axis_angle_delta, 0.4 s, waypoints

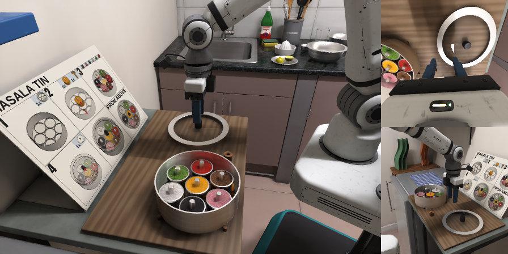R 429 295 120, 0 0 -100, 42 -91 0, 42. Camera 72 793 490, 51 -65 -56, -80 -60 -3

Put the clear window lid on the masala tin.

position: 4.2 -5.8 -2.8; rotation: -0.40 -0.77 -0.49 0.3; gripper: 4.5
